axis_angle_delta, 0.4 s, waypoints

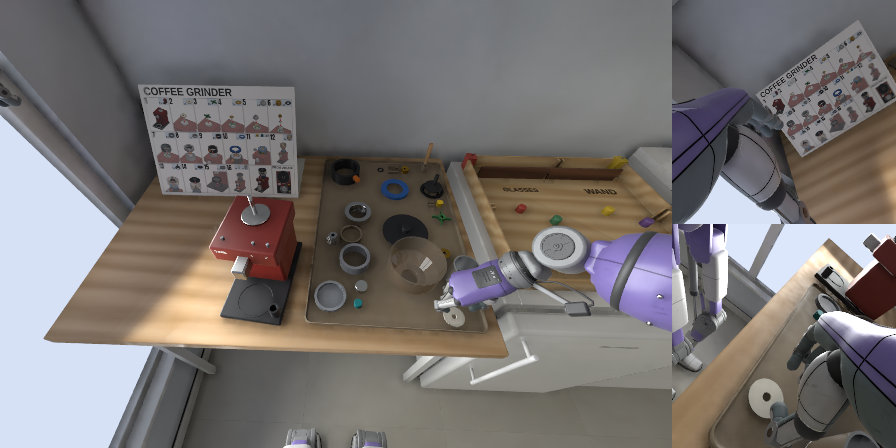R 289 -247 37, 0 0 -100, -8 100 0, 24, tips 16 20 109, 16 74 109, 6 43 72, -10 40 64. L 359 449 408, 8 0 -100, -100 0 -8, 96, tips 15 12 123, 21 -106 124, 4 -106 125, -13 -107 122. Base. Head 1 51. Camera 76 2 580, 63 1 -78, 2 -100 0

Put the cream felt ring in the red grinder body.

right position: -0.1 -0.1 -3.6; rotation: 0.14 -0.88 0.45 0.1; gripper: 3.2; thumb: 0.0 -0.5 0.0; index: -0.1 0.5 -0.1; middle: 0.0 0.0 0.2; ring: 0.0 0.0 0.3
left position: 0.0 0.0 0.0; rotation: 0.22 0.94 0.27 0.1
